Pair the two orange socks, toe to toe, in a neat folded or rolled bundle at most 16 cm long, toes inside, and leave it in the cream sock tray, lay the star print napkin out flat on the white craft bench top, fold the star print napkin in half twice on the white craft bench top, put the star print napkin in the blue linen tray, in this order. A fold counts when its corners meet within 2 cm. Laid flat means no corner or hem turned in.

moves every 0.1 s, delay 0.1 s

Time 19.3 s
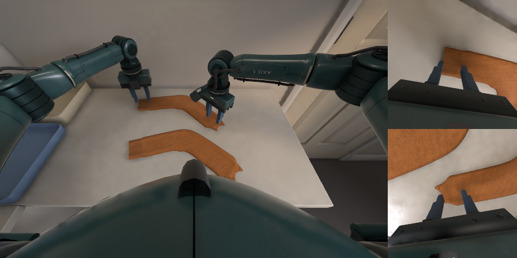C551 R520604348500600500432500573042e583535311 L444604376499600500599501517042e413545308 E500552

R500510499 L501511499
hold
L500502500
R500500500
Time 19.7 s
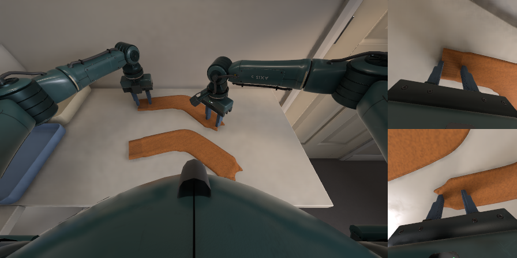C551 R519608348500600500432500573042e582537311 L445608375499600500599501517042e413547308 E500552

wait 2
R500501500 L500501500
R500502500 L500502500
R500502500 L500503500
R500502500
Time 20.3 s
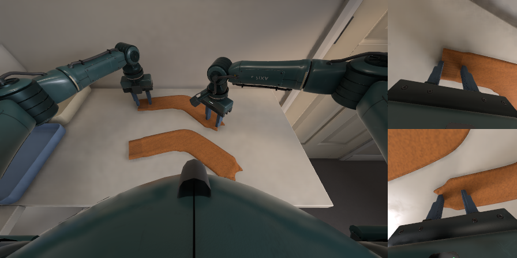C551 R519608348500600500432500573042e582537311 L445608376499600500599501517042e413547308 E500552

L500502500
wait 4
R500501500
hold
hold
R500502500 L500503500
hold
R500503499500500500500 L500504500
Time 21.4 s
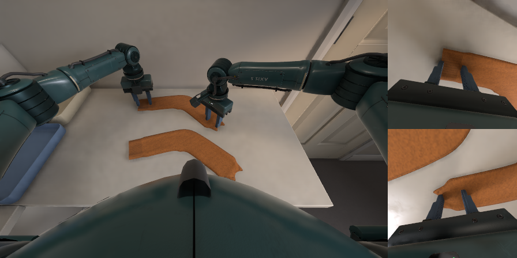C551 R519609348500600500432500573042e582537311 L445608376499600500599501517042e413547308 E500552

hold
L500505500
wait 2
R499503501499500500490 L502504500499500500490
R498502503 L504503500
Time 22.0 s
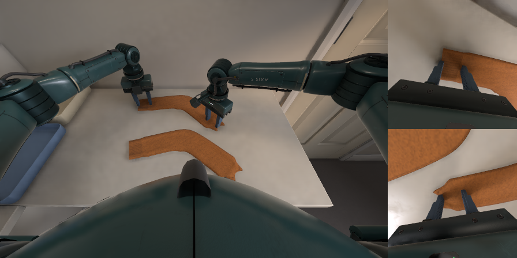C551 R519609348500600501432499573042e582538311 L445608376499600500598501517042e413547308 E500552

hold
hold
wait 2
L501504500500500499500
hold
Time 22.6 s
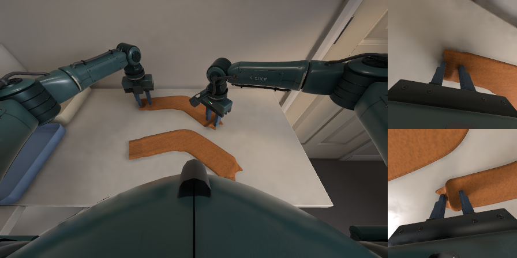C551 R519609349499600500432499573032e582538311 L446608376499600500598501517032e414547308 E500552

hold
R498502502500500500490 L503503500500500500490
R497502504 L505503500
hold
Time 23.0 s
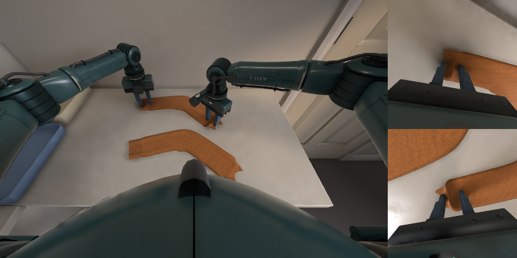C551 R518609349499600501432499573028e581538311 L446608376500600500598500518026e414547308 E500552

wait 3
L501503500
hold
hold
R499503502500500500490 L503503500500500500490
R498503503 L504503501
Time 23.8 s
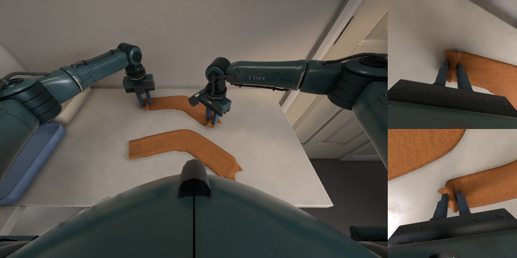C551 R518609350499600501432499573022e581538311 L447608376499600500598500518022e415547308 E500552

R498503502 L504503501
R500503500499500499497
R500503500499500499494
hold
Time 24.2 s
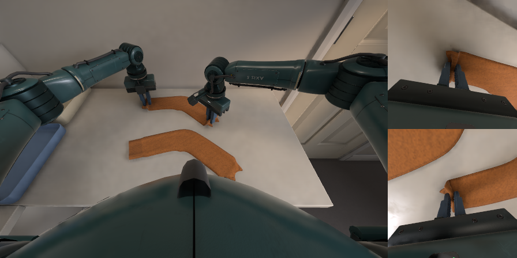C551 R517609350499600501432499573006e580538312 L448608376499600500598501518012e415547309 E500552

R500503500500500500508
hold
hold
hold
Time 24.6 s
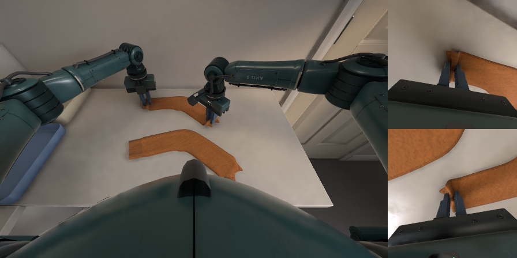C551 R517609350499600501432499573012e580538312 L448608376499600501598501518012e415547309 E500552

hold
R499503502500500500494 L503503500499500500494
R498503503500500500494 L504503501499500500494
L504503501500500499494
R499502501
hold
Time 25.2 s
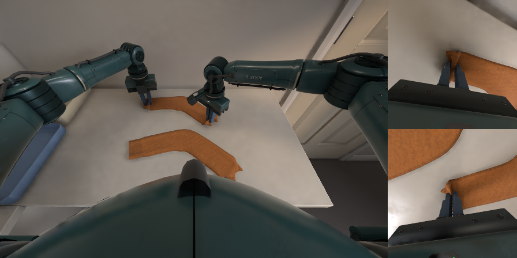C551 R517609351499600501432499573004e579538312 L449608377499600500598500518012e416547309 E500552

hold
hold
R500503501
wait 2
R499495499 L499495499
R498488497 L498487498
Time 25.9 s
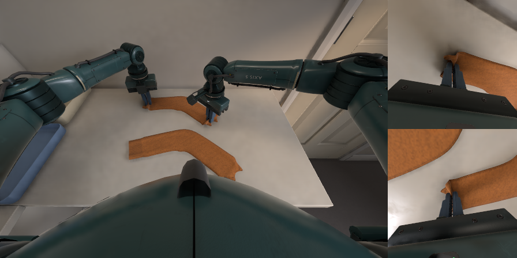C551 R517609351499600501432499573004e579538312 L449608377500600501598500518005e416548309 E500552

R498483496 L498481497e493488500
R499481495 L499480495
R500481494 L500480494
R500482493e504487499 L501481494e495496499
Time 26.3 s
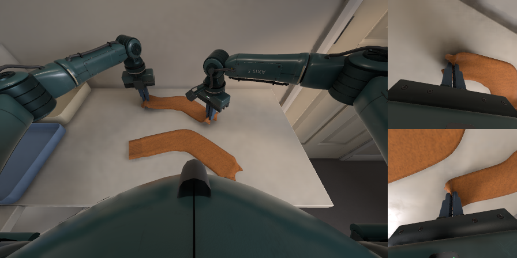C551 R516602349499600501432499573004e580535312 L448601375500600500598500518004e413544308 E500552

R502482492 L502481492499499500500e494492498
R504482493499499500500 L504481490499498500500
R506482492499498500500 L506480489500498501500
R507481492500497500500 L508479488500498500500
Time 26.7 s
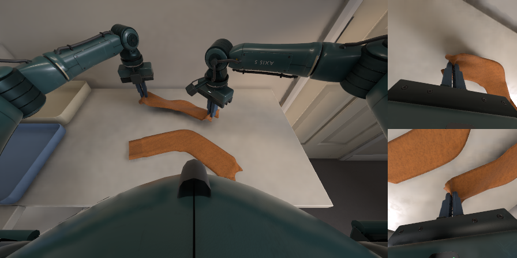C551 R517595346499600500431499573004e582530311 L449593372500600500598500519004e410541308 E500552

R509481491 L509480486500498500500
R510482491500498500500 L508483484500498500500
R511485491500498499500 L508487484500498500500
R510487491499498499500 L508490484499498500500
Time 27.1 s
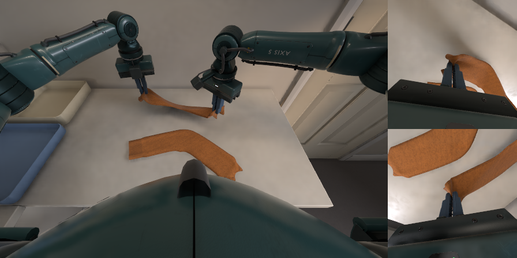C551 R521587342499600501429499570004e587526309 L453585366499600500598500522004e407538306 E500552

R509489489499498500500 L508491483499498500500
R509491487500498500500 L508492483
R509494486500498500500 L508493482500499500500
R510495486 L508495482500498500500
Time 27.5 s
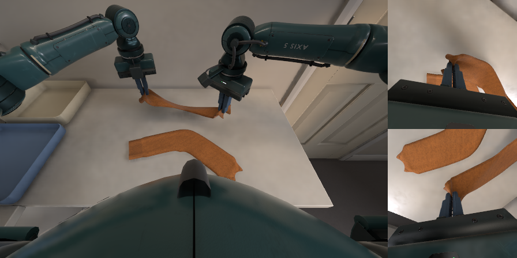C551 R525582338500600500427499568004e592524306 L456581359499600500597501524004e405537305 E500552

R510495485500499500500 L508496482e493496496
R509496483500498500500e512495492 L508497481
R508497483 L507497480500499500500
R508498484 L505499481
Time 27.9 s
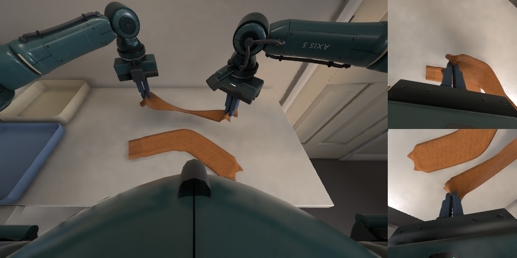C551 R529579331499600501425499567004e598522303 L460579351499600500597501526004e402535304 E500552

R505500490499499500500 L503500488499499500500
R502500497
hold
hold
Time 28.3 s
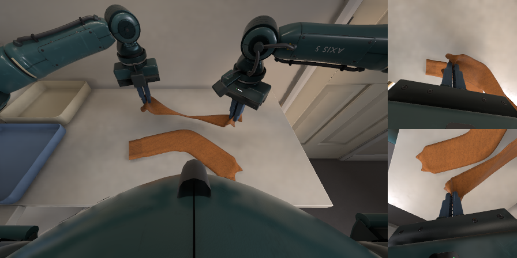C551 R531579327499600500425499566004e601522301 L461579345499600500596501528004e401536303 E500552

hold
hold
hold
hold
